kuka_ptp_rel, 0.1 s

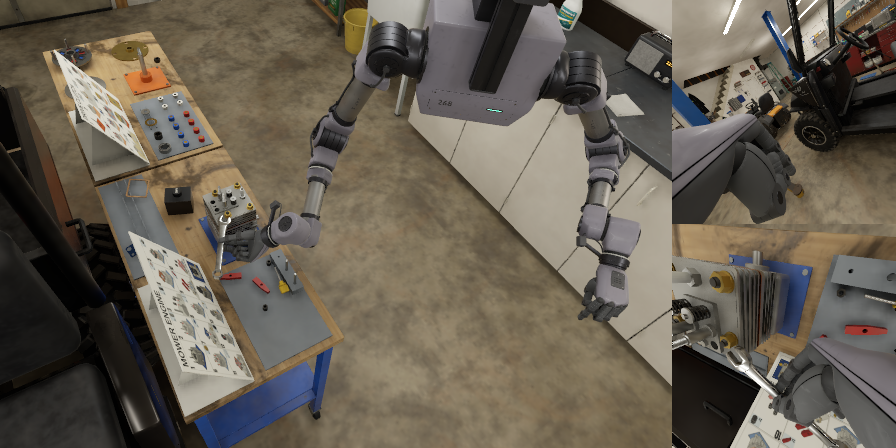R joints -12 20 82 -36 -72 -88, 307 -596 161, 20 -98 0, -13 -3 -99, 0, tips 15 38 124, 21 54 124, 5 52 125, -12 43 55, -28 40 51. L joints -24 41 123 23 -36 23, 435 359 270, 32 -14 -94, -94 9 -34, 0, tips 21 -44 80, 20 -47 125, 5 -44 74, -11 -40 66, -27 -37 60. Torso joints 671. Base. Camera 1048 -277 1256, -62 -1 -78, -12 99 9

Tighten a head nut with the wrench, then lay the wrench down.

R: PTP_REL {A1 -0.15, A2 0.08, A3 -0.25, A4 -0.05, A5 0.49, A6 0.15}
